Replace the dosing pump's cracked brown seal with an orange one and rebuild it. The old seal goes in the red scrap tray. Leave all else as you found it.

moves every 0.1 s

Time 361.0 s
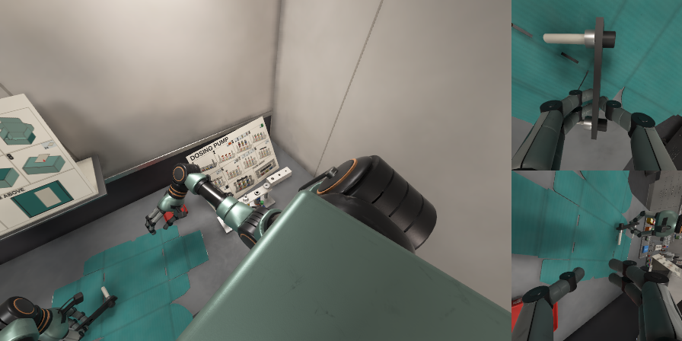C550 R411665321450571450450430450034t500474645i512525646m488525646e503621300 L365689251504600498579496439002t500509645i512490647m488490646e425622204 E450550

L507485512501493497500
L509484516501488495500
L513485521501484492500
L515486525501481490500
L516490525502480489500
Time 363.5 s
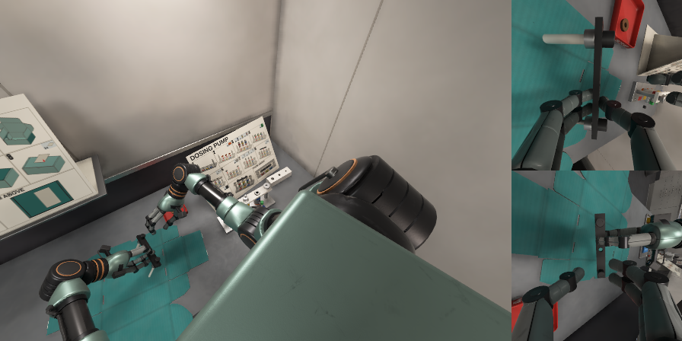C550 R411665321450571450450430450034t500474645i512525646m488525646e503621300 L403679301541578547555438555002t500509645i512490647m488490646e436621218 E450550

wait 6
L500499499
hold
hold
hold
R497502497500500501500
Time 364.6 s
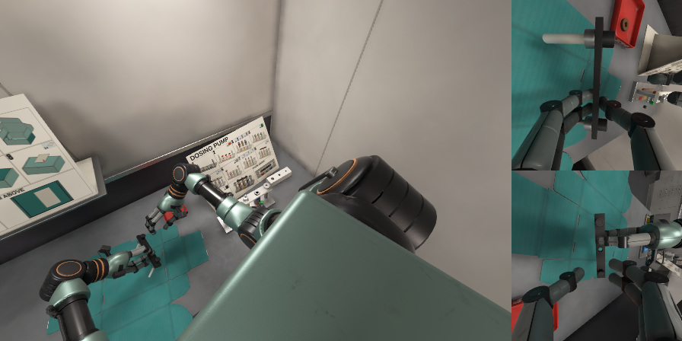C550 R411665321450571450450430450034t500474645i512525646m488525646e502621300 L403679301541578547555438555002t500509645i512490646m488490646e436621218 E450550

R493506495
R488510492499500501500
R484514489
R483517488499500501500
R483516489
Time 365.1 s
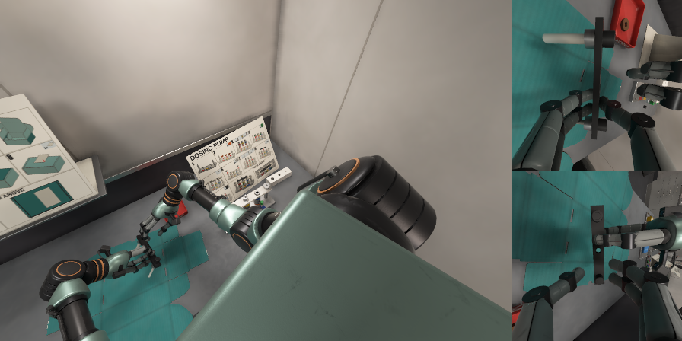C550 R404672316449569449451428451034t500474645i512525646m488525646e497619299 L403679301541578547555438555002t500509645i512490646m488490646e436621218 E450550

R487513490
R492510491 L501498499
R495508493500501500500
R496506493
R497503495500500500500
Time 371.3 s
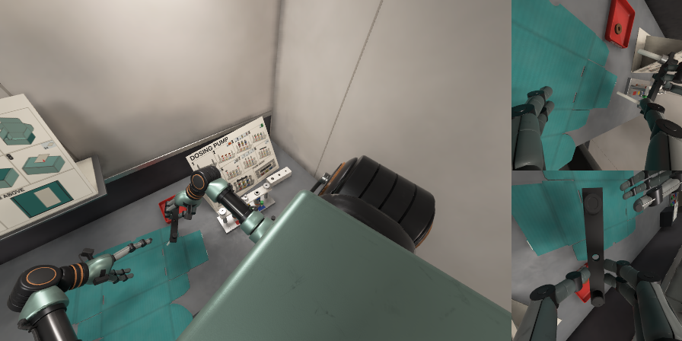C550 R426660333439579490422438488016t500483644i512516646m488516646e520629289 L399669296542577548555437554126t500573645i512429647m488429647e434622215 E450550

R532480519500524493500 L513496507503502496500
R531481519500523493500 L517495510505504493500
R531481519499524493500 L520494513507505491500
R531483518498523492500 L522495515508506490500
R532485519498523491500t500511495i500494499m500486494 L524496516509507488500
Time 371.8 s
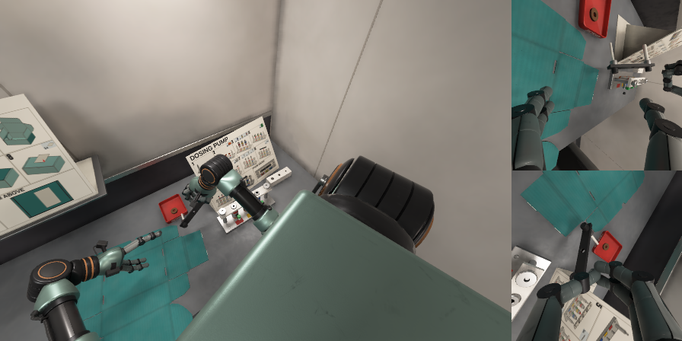C550 R441652343450586511417448521000t500497639i512504641m488505643e529630290 L408667302555566551550425544126t500572646i512429647m488429647e433621218 E450550

R535488519497523489500t500507498i500495499m500493497 L523498515509506488500
R499500498500499500500t500490507i500507505m500505504 L500499498500500501500
Rt500493507i500504505m500504505 L490499492
R492501493t500495505i500502504m500502504
Rt500501501i500498501m500498501
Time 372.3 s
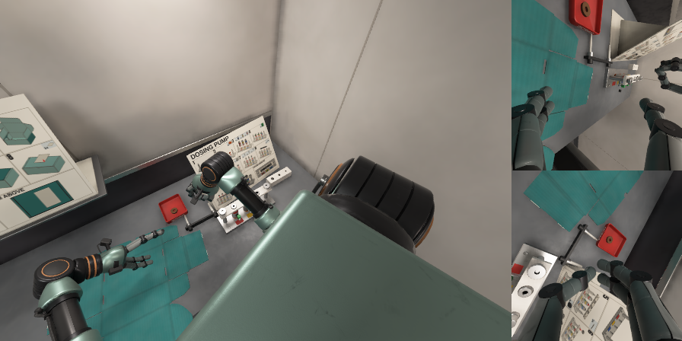C550 R444650346454588515417452529000t500491645i512508647m488508647e530630292 L410666304559562551548422539126t500572646i512429647m488429647e433620219 E450550

Rt500505500i500495500m500496500
Rt500506498i500495498m500495498 Lt500498500i500501500m500502500
R501499496501496502500t500501498i500500498m500499498 L497500496498506503500t500490500i500510500m500510500
R501499490501491503500t500490500i500510500m500510500 L490502490495514507500t500488500i500511500m500512500
R502499484501484505500t500482501i500518501m500519501 L482504483492524513500t500490500i500511500m500511500
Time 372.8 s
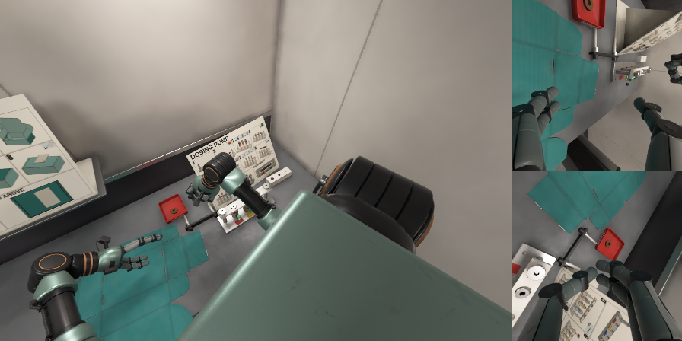C550 R444650344451586512417449523000t500492644i512507645m488506645e532630291 L408667302561567543556425537109t500564646i512437647m488438647e429617222 E450550

R502499479501478507500t500482501i500518501m500519501 L476506477491533519500t500493500i500510500m500511500
R503500475501473508500 L474506473492538523500t500495500i500511500m500511500
R503500471500469509500i500506500 L474506468495541525500t500495500i500511500m500511500
R503500469499468509500 L472507465499543526500t500494500i500511500m500511500
R502499471498470509500 L471508464503543527500t500493500i500511500m500511500
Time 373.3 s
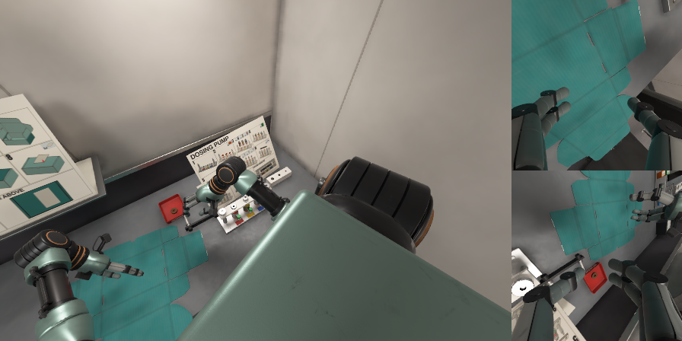C550 R445650329439578484425437481033t500474645i512525646m488525647e544628294 L393672285539592497591461488084t500554646i512453647m488454647e425610229 E450550

R501499476497476507500 L474508469505538523500t500492500i500511500m500512500
R501498481497481506500 L478508474506532519500t500491500i500511500m500512500
R501499486498486504500 L484506481506524514500t500491500i500512500m500512500
R501500490499490503500 L489505487505517510500t500491500i500512500m500512500
R501500493499494501500 L494502493504510505500t500490500i500513500m500512500
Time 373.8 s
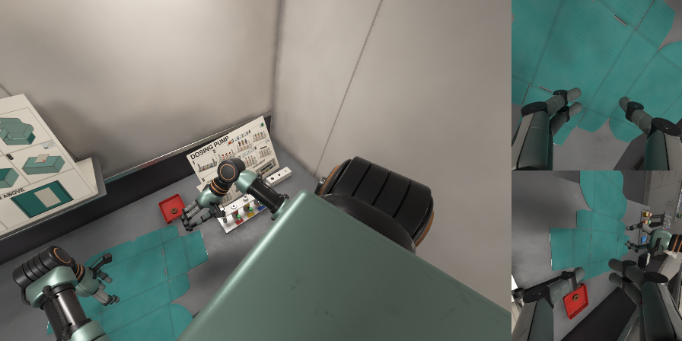C550 R446650319441571460442429460033t500474645i512525646m488525647e543628297 L381676273505600496577494437051t500540646i512471647m488473647e435620222 E450550

Lt500489499i500506499m500506499
L500499499t500488499i500506499m500505499
R501499499500500500500 Lt500487500i500504500m500503500
Lt500499500i500502500m500501500
Lt500493498i500508498m500508498
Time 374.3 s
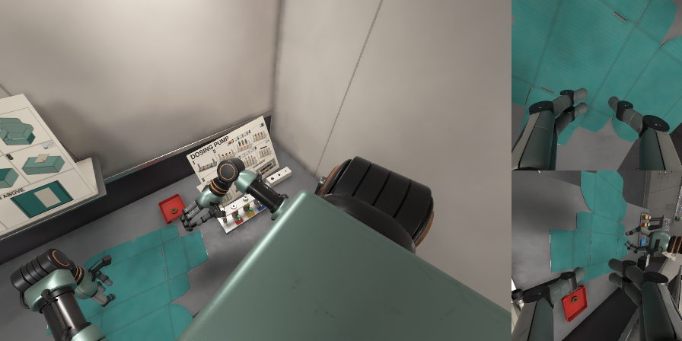C550 R446650319442571459442429460033t500474645i512525646m488525647e543628297 L381676273504600497576495436030t500527646i512479647m488480646e436620220 E450550

Lt500497500i500501500m500501500 B500493494
Lt500489497i500506498m500506498 B499480484
Lt500500501i500498501m500497501 B498466472
L506498505499500501500t500497500i500502500m500501500 B497454463
Lt500502501i500497501m500496501 B496445456
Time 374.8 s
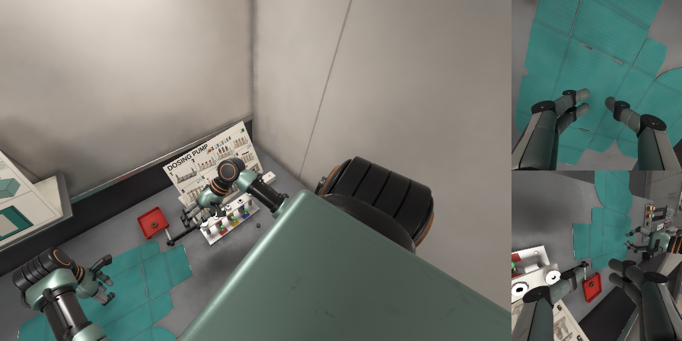C550 R447650319442571460442430459033t500474645i512525646m488525647e542628297 L382677274504600497576495436020t500520645i512483646m488483646e436620219 E450550

B495441452
Lt500501501 B495442452
B496448457
B497457464
B498469474
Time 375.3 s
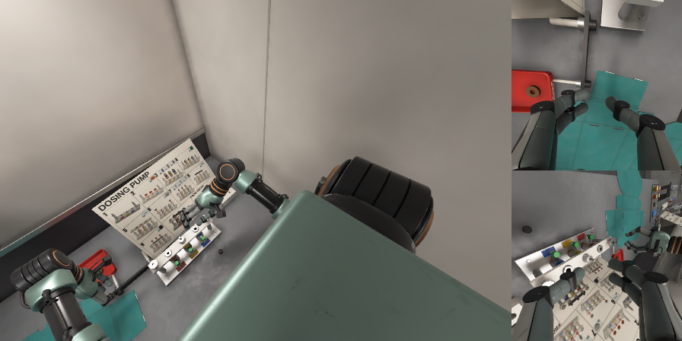C550 R445650318442570459442429460033t500474645i512525646m488525647e540628295 L380676272504600496577495436024t500521646i512481646m488480646e433620217 E450550

B499483486
hold
hold
hold
hold
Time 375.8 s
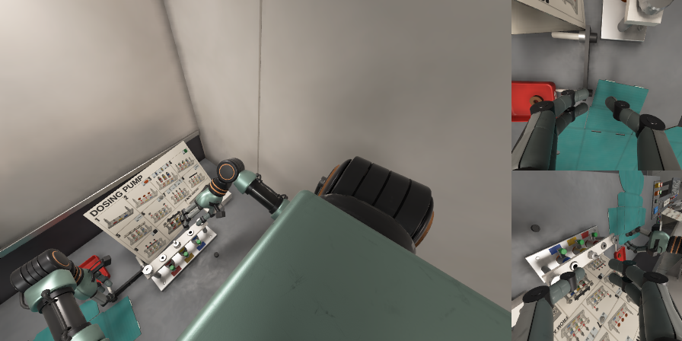C550 R446650319442571460442429459033t500474645i512525646m488525647e544628298 L381677273504600497577495436024t500521646i512481646m488480646e437620221 E450550

hold
hold
hold
hold
hold
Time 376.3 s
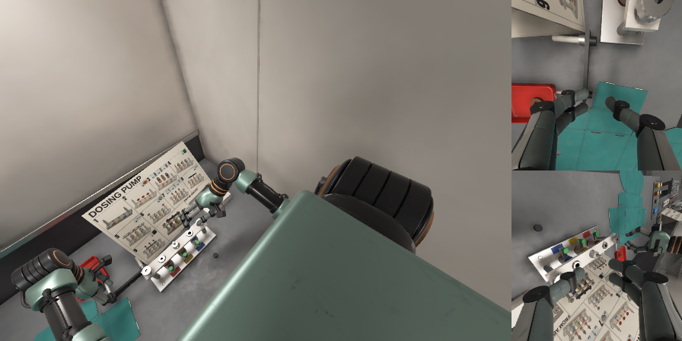C550 R446650319442571459442429460033t500474645i512525646m488525647e543628297 L381676273504600497576495436024t500521646i512481646m488480646e436620220 E450550

hold
L499510503501501500500
L498522509501502501500
L496533511501503501500
L496539511501503501500
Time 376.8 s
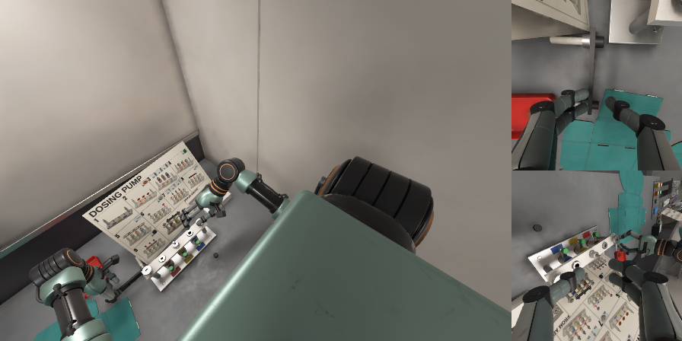C550 R446650319442571459442429460033t500474645i512525646m488525647e543628297 L379688277503600498574496433024t500521646i512481646m488480646e433619222 E450550

L497534506501502501500
L499523501
L500512499
L501504499
L501500499
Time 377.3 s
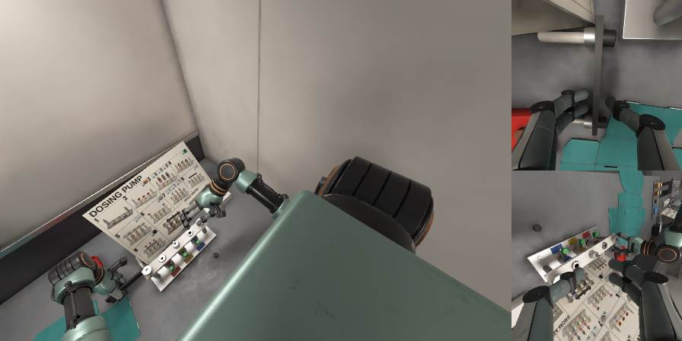C550 R446650319442571459442429460033t500474645i512525646m488525647e543628297 L379697278503600498574497432024t500521646i512481646m488480646e430616225 E450550

hold
hold
L500500499t500494500i500504501m500504501
L500501499
Lt500494500i500505500m500505500
Lt500494500i500506500m500506500
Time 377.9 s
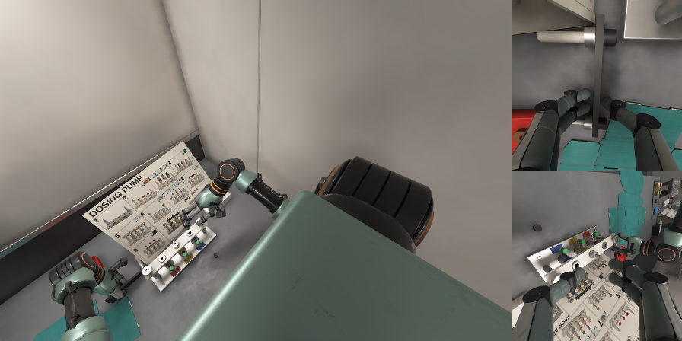C550 R446650319442571459442429460033t500474645i512525646m488525647e543628297 L378698278503600498574497432015t500515646i512484647m488484647e430616225 E450550

L501499499t500494500i500506500m500506500
Lt500494500i500506500m500506500
Lt500499500i500506500m500506500
Lt500498499i500502499m500502499
Lt500490495i500508496m500507496
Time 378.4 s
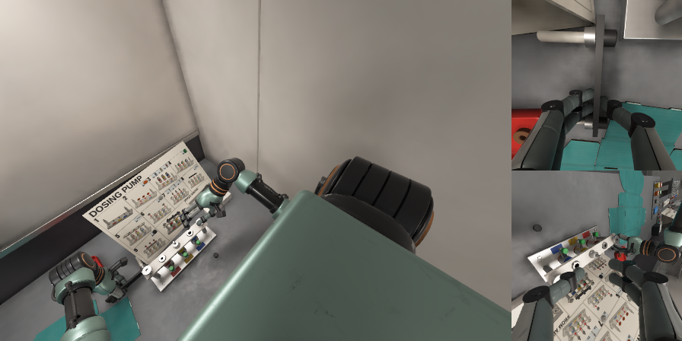C550 R446650319442571459442429460033t500474645i512525646m488525647e543628297 L378698278502600498574497432005t500512646i512489648m488490647e429616225 E450550

Lt500480490i500514493m500513494
Lt500475487i500518491m500517492
L500498498t500477487i500518491
L499495494m500517492
L498493491
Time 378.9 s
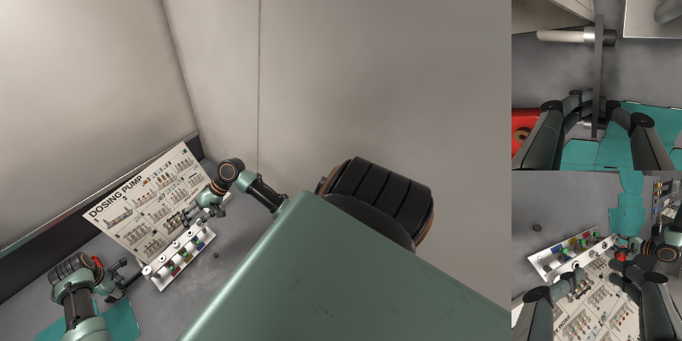C550 R446650319442571459442429460033t500474645i512525646m488525647e543628297 L378697277503600498574497432002t500509645i512490647m488490646e430616224 E450550

L497492489t500478488
L497489487
L498484484
L499481484
L500484487
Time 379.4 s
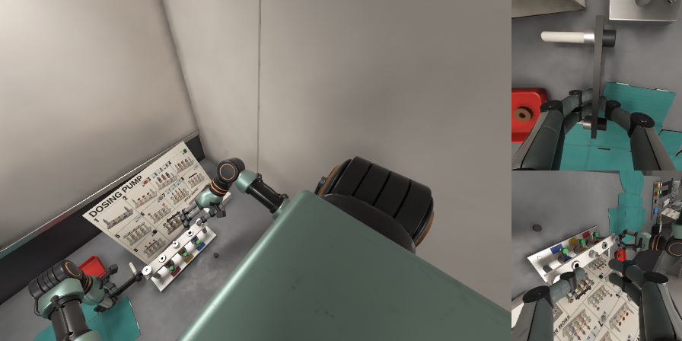C550 R446650319442571459442429460033t500474645i512525646m488525647e543628297 L377691270502600498574497432002t500509645i512490647m488490646e433621218 E450550

L500489491
L500494495
L500497497
hold
hold
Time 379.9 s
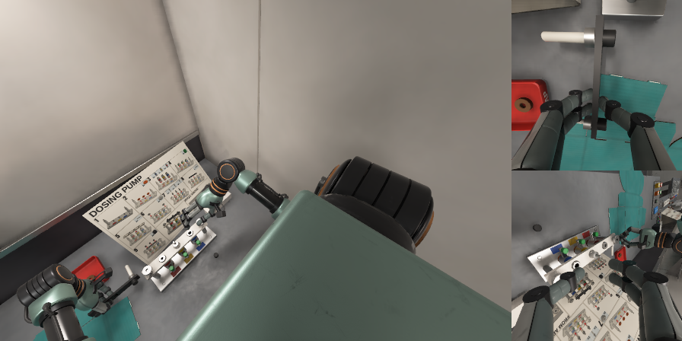C550 R446650319442571459442429460033t500474645i512525646m488525647e543628297 L377688268503600498574497432002t500509645i512490647m488490646e433622216 E450550

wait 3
B500501502
B500501503
B500502503
B500502504
B500503505
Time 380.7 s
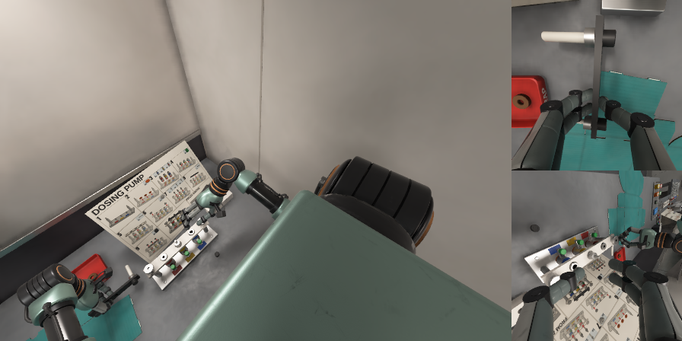C550 R446650319442571459442429460033t500474645i512525646m488525647e543628297 L377688268503600498574497432002t500509645i512490647m488490646e433622216 E450550

B500503505
B500503505
B500503506
B500503507
B500504507
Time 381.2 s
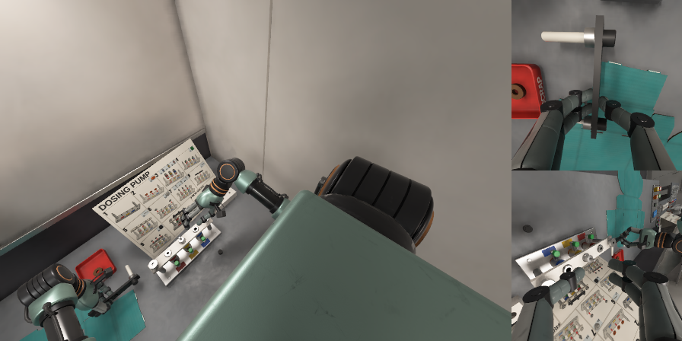C550 R446650319442571459442429460033t500474645i512525646m488525647e543628297 L377688268503600498574497432002t500509645i512490647m488490646e433622216 E450550

B500504508
B500504508
B501504509
B501504508
B500505508
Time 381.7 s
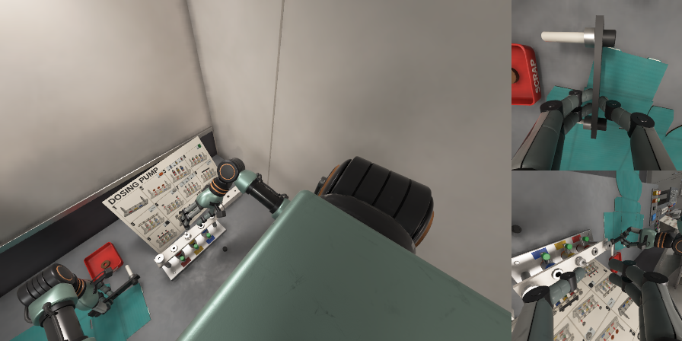C550 R446650319442571459442429459033t500474645i512525646m488525647e543628297 L377688268503600498574497432002t500509645i512490647m488490646e433622216 E450550

B500505509
B500505509
B500504509
B500504509
B500504508
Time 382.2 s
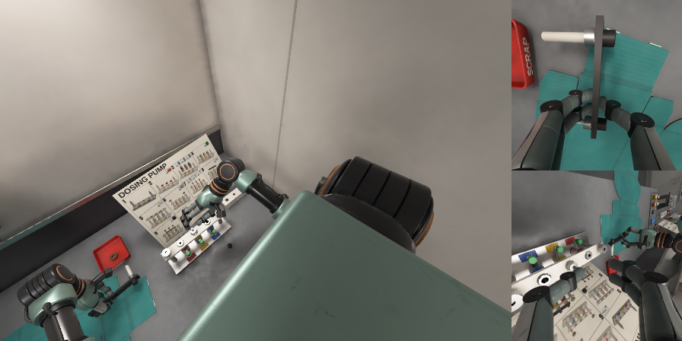C550 R446650319442571459442429459033t500474645i512525646m488525647e543628298 L377688268503600498574497432002t500509645i512490647m488490646e434622216 E450550

B500504508
Li500519491 B500504508
B500504507
B500504507
B500504507
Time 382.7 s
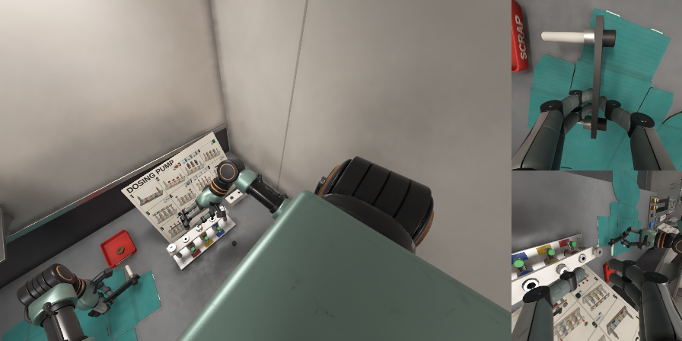C550 R446650319442571459442429460033t500474645i512525646m488525647e543628297 L377688268503600498574497432002t500509645i512490647m488490646e434622216 E450550

B500503506
B500503505
B500502505
B500502504
B500502503
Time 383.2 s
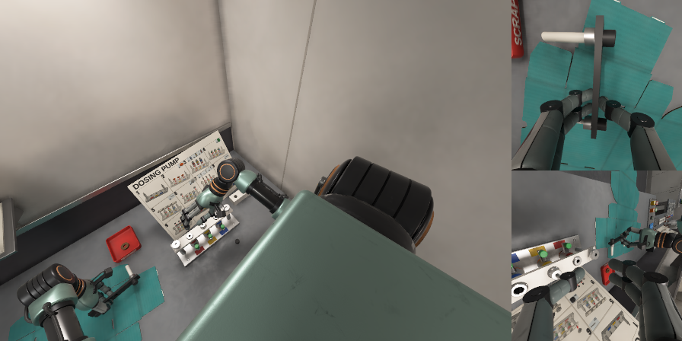C550 R446650319442571459442429460033t500474645i512525646m488525647e543628297 L377688268503600498574497432002t500509645i512490647m488490646e434622216 E450550

B500502503
hold
hold
B500500501
hold
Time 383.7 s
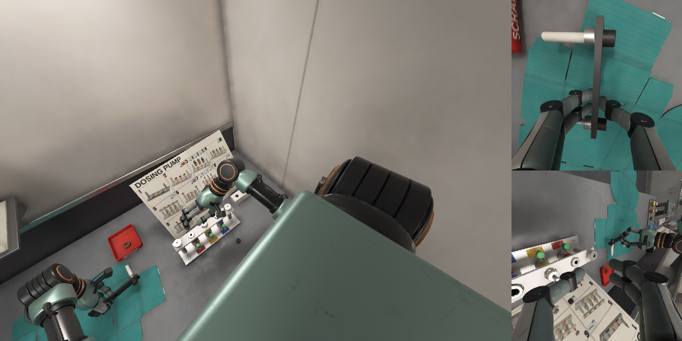C550 R446650319442571459442429459033t500474645i512525646m488525647e543628298 L377688268503600498574497432002t500509645i512490647m488490646e434622216 E450550

hold
B501501502
B501502503
B500502504
B500502504
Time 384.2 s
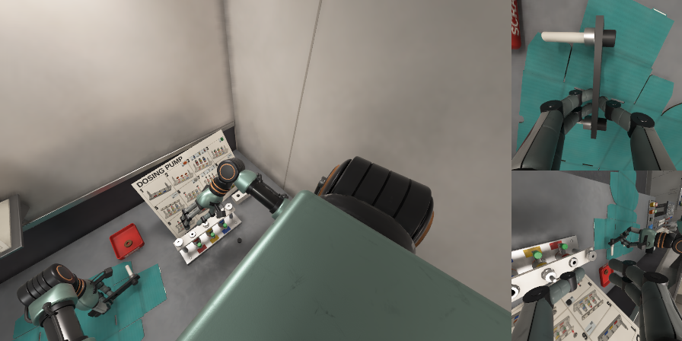C550 R446650319442571459442429460033t500474645i512525646m488525647e543628297 L377688268503600498574497432002t500509645i512490647m488490646e434622216 E450550

B500503505
B500503505
B500503506
B500503506
Lt500479489i500520490 B500504507
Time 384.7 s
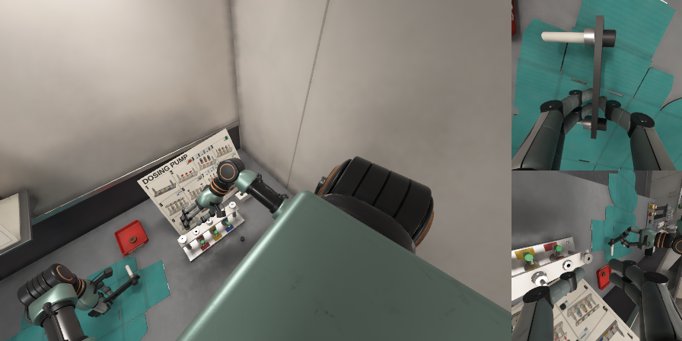C550 R446650319442571459442429460033t500474645i512525646m488525647e543628297 L377688268503600498574497432002t500509645i512490647m488490646e433622216 E450550

B500504508
B500504508
B500504508
B500504508
B500505509
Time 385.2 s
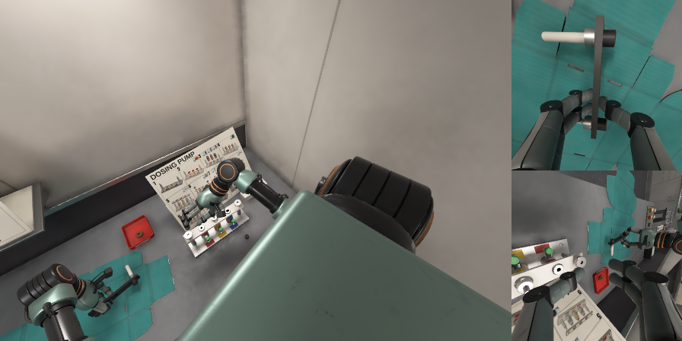C550 R446650319442571459442429460033t500474645i512525646m488525647e543628297 L377688268503600498574497432002t500509645i512490647m488490646e433622216 E450550

B500505509
B500504509
B500504508
B500505508
B500505508
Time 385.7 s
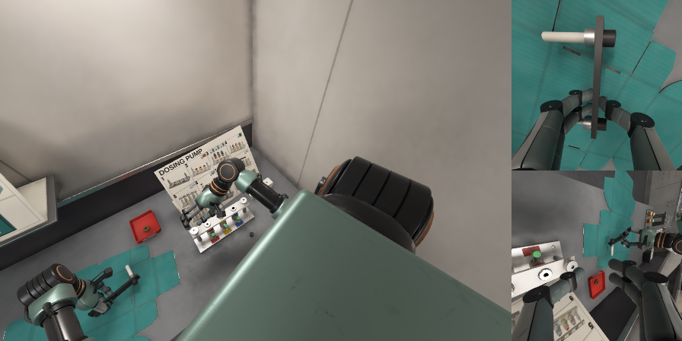C550 R446650319442571459442429460033t500474645i512525646m488525647e543628297 L377688268503600498574497432002t500509645i512490647m488490646e433622216 E450550

B500504509
B500504508
B501504508
B501504507
B500503507
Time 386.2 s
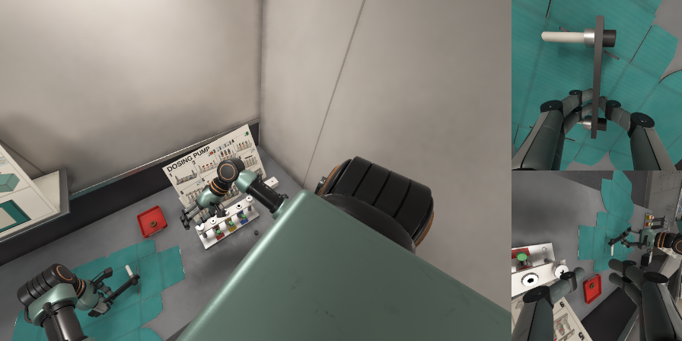C550 R446650319442571459442429460033t500474645i512525646m488525647e543628297 L377688268503600498574497432002t500509645i512490647m488490646e433622216 E450550

B500503506
B500503506
B500503505
B500502504
B500502503
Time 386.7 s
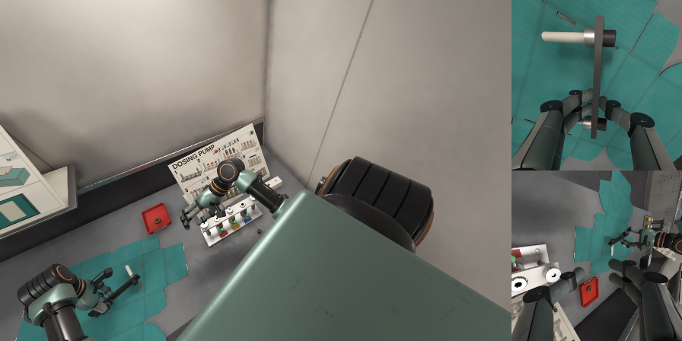C550 R446650319442571459442429460033t500474645i512525646m488525647e543628297 L377688268503600498574497432002t500509645i512490647m488490646e433622216 E450550

B500501503
B500501503
hold
hold
hold
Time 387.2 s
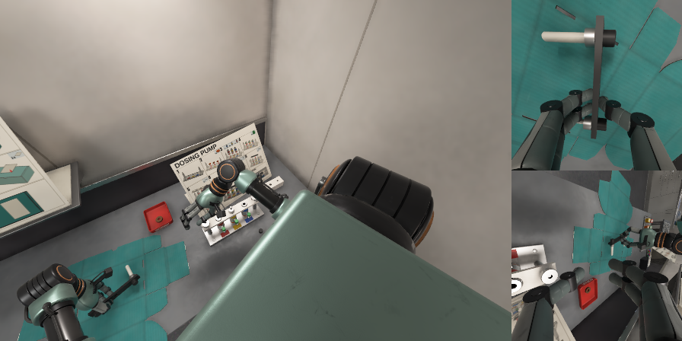C550 R446650319442571459442429460033t500474645i512525646m488525647e543628297 L377688268503600498574497432002t500509645i512490647m488490646e434622216 E450550

B500501501
B500502503
B500502504
B500502505
B500503506
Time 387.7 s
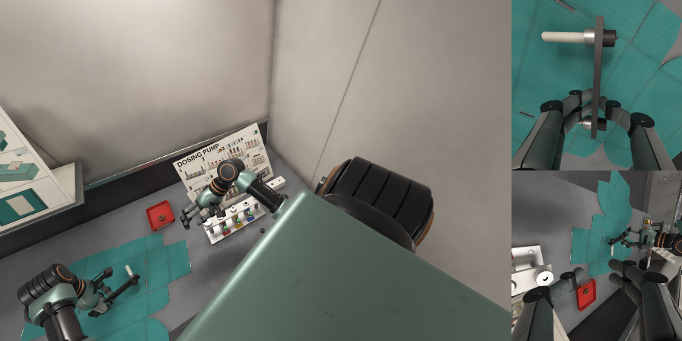C550 R446650319442571459442429460033t500474645i512525646m488525647e544628297 L377688268503600498574497432002t500509645i512490647m488490646e434622216 E450550

B500504506
B500504507
B500504508
B500504508
B500504508
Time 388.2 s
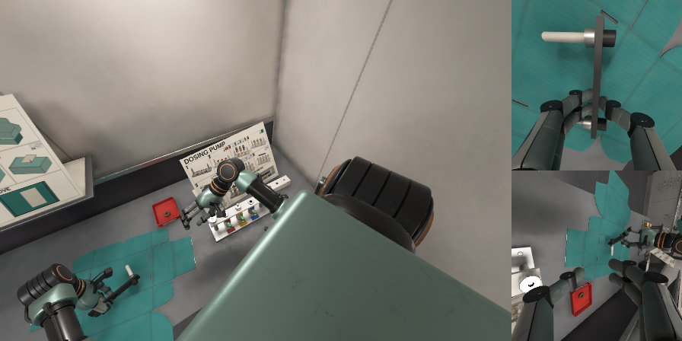C550 R446650319442571459442429460033t500474645i512525646m488525647e544628297 L377688268503600498574497432002t500509645i512490647m488490646e434622216 E450550

B500504509
B500504508
B500504508
B500504508
B501504507
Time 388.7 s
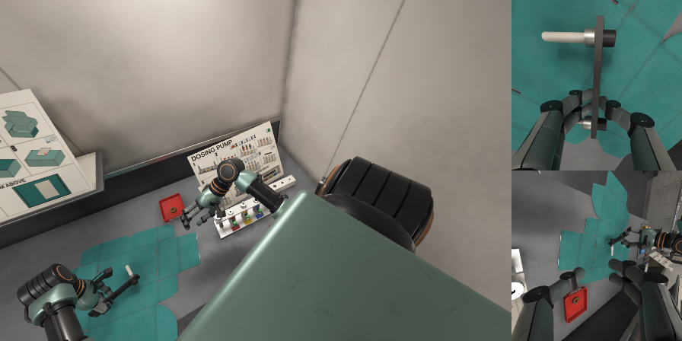C550 R446650319442571459442429460033t500474645i512525646m488525647e544628297 L377688268503600498574497432002t500509645i512490647m488490646e434622216 E450550

B501504506
B500503505
B500502504
B500501503
hold
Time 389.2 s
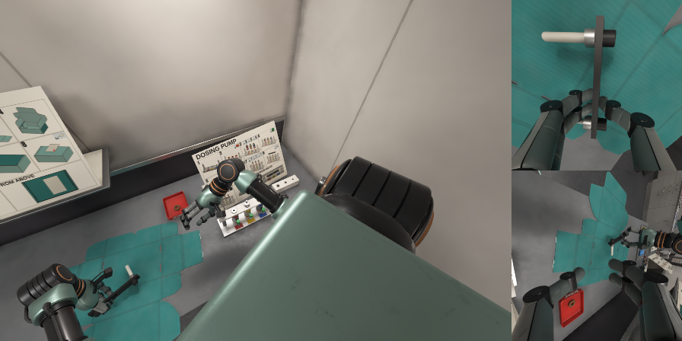C550 R446650319442571459442429459033t500474645i512525646m488525647e543628297 L377688268503600498574497432002t500509645i512490647m488490646e434622216 E450550

hold
hold
hold
R500499499 L501498500
R497501500 L503495503500499499500
R493503502 L505492507500496498500
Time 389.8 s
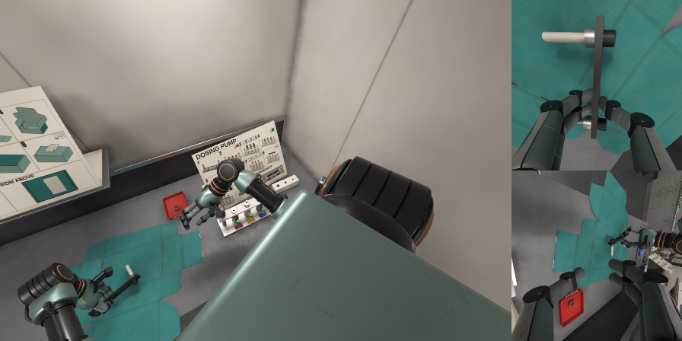C550 R445650319442571459442429460033t500474645i512525646m488525647e542628297 L377687269503600498574496433002t500509645i512490647m488490646e433621217 E450550

R486506505 L508490511500492496500
R480507508501499499500 L510490515500489493500
R477508510 L511490519500485491500
R475508510501499499500 L513491520501482489500
R476509508501499499500 L514493519501481488500
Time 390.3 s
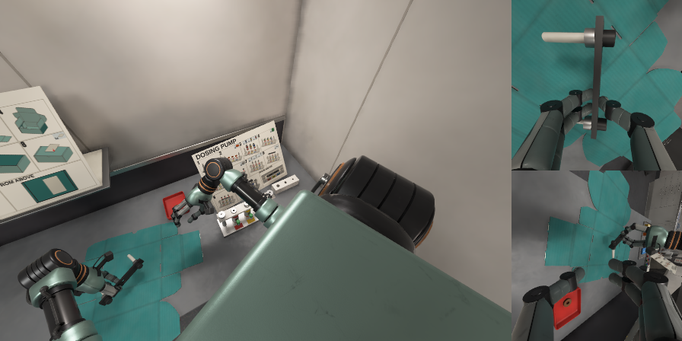C550 R434655323443572459442430458033t500474645i512525646m488525647e529628298 L383683278517599500587485452002t500509645i512490647m488490646e430617223 E450550

R477509507501499499500 L513495517500480488500
R478510506502499499500 L512496517500479488500
R478511505502499499500 L511497518500480488500
R478512501501499499500 L510497518501480488500
R479513498501499499500 L512497518501480488500
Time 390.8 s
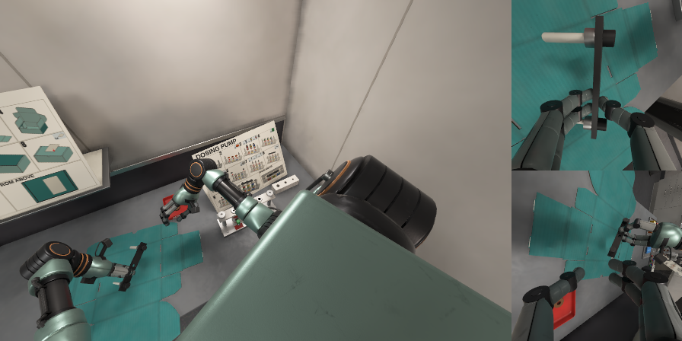C550 R422662327446573459442432456033t500474645i512525646m488525647e514625299 L390681288537592510592464487002t500509645i512490647m488490646e423611227 E450550

R484513495 L513497516500480488500
R490510495 L515497516500480489500
R494506496501500500500 L516497515501480489500
R497503497 L518497515501480488500t500480489i500521489
R499501498 L519498514500480489500
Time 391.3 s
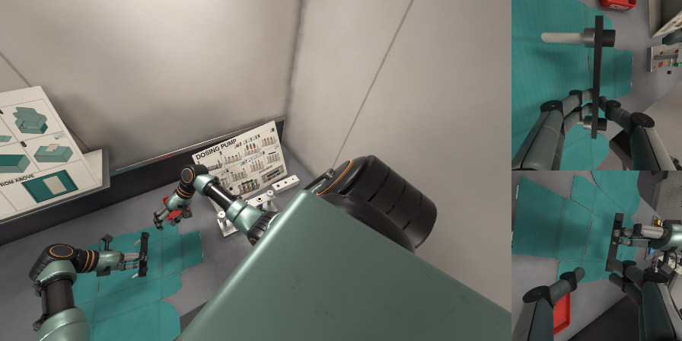C550 R416667325447574459442433454033t500474645i512525646m488525647e509624298 L397680297549584525583446517002t500509645i512490647m488490646e422610228 E450550

R499500498 L521499514500481489500
L521498512501483490500
L521498509501485491500
L520499507500488493500
L517499505500492495500
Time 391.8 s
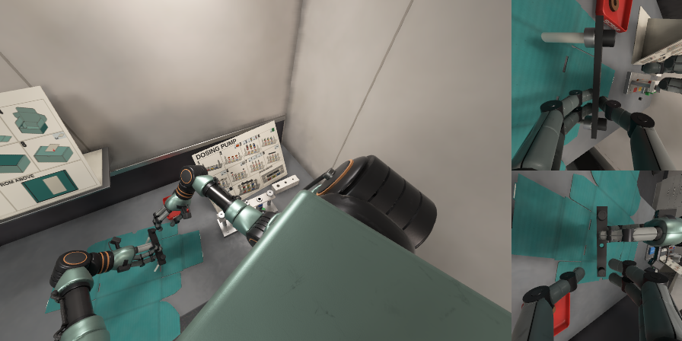C550 R415667325447574459442433454033t500474645i512525646m488525647e508624298 L409680305553573543560432542002t500509645i512490647m488490646e431616224 E450550

L513500504
L508500503
L504499501
L502498500
R501499499
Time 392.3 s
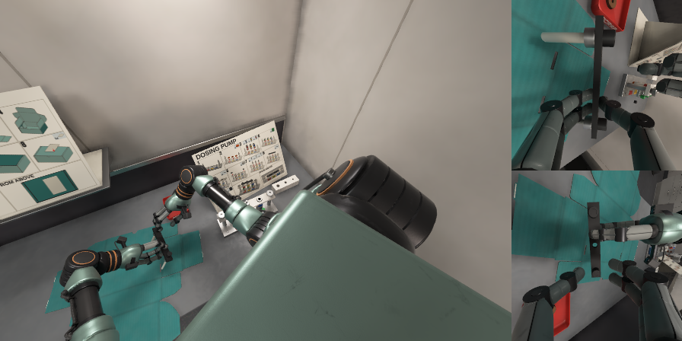C550 R415667325447574459442433454033t500474645i512525646m488525647e508624297 L412680307553572545557431544002t500509645i512490647m488490646e434617224 E450550

hold
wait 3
R500499498
hold
hold
hold
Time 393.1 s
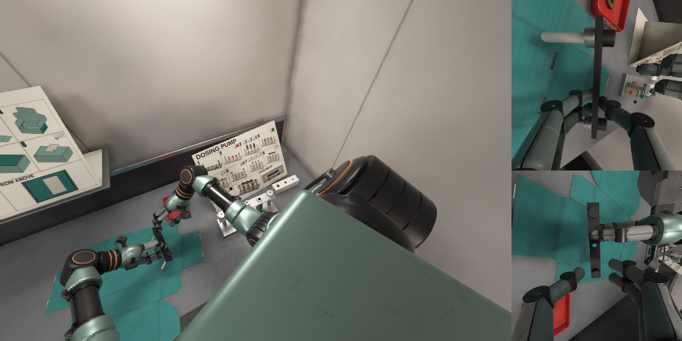C550 R415667324447574459442433454033t500474645i512525646m488525647e508624297 L412680307553572545557431544002t500509645i512490647m488490646e434617225 E450550

R498503496 L501499499
R495508493500500499500
R492514490
R489517487
R489516488500500499500
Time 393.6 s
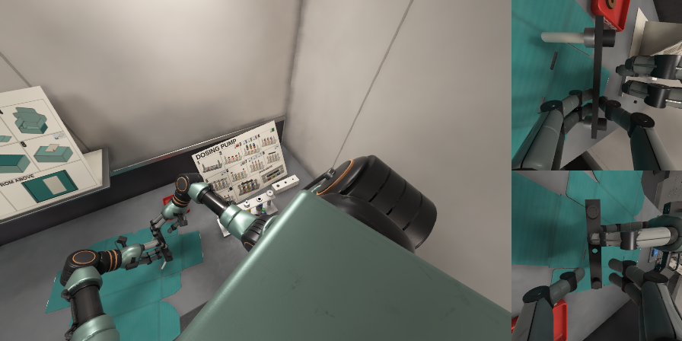C550 R411673321448575459441433455033t500474645i512525646m488525647e505624295 L412680307553572545557431544002t500509645i512490647m488490646e433617225 E450550

R490513490
R492509493500501500500
R494507494
R497504495
R499503497
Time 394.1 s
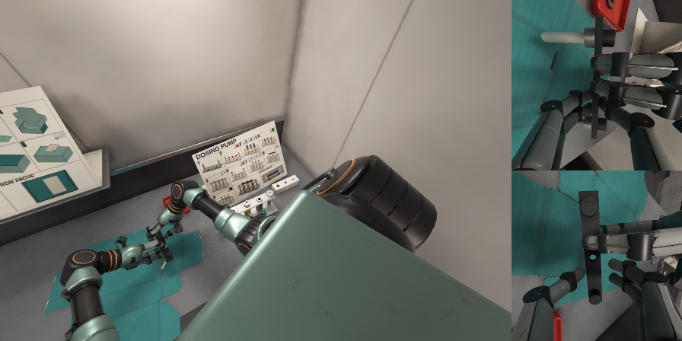C550 R407679317448575459440434455033t500474645i512525646m488525647e501622294 L413680307553572545557431544002t500509645i512490647m488490646e434617225 E450550

R499502498
R499501499
hold
hold
hold
R502500499t500504500i500495500m500495500
